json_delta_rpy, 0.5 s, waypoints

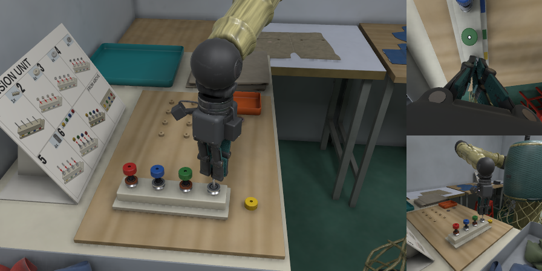R 621 295 916, 0 0 -100, -9 -100 0, 5. Base. Camera 374 843 1426, 36 -73 -58, -90 -44 0

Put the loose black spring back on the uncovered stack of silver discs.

{"arm": {"position": {"x": -0.6, "y": 0.1, "z": -18.1}, "rotation": {"roll": 0.0, "pitch": -0.1, "yaw": 0.0}, "grip": 0.06}, "base": {"forward": 0.2, "left": 0.0, "turn_left": 0.0}}
